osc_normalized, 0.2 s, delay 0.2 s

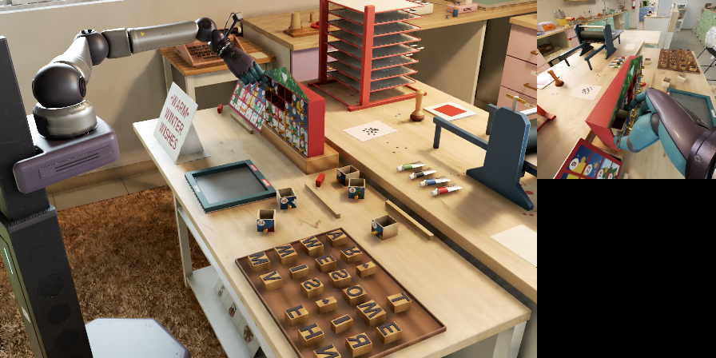R 712 15 215, 60 -16 -78, -27 -96 -1, 35, tips 15 13 125, 15 81 126, 6 44 71, -10 40 61, -22 39 55. Base. Camera -396 -1256 788, 58 66 -49, 74 -67 -3

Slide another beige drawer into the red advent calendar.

[-0.049, 0.015, 0.000, 0.000, 0.000, 0.000, 0.29, 0.000, 0.006, 0.000, 0.000, -0.008, 0.000, 0.000, 0.000, 0.000, 0.000, 0.000, 0.011, -0.001, 0.000, 0.006, 0.000, 0.000, 0.000]
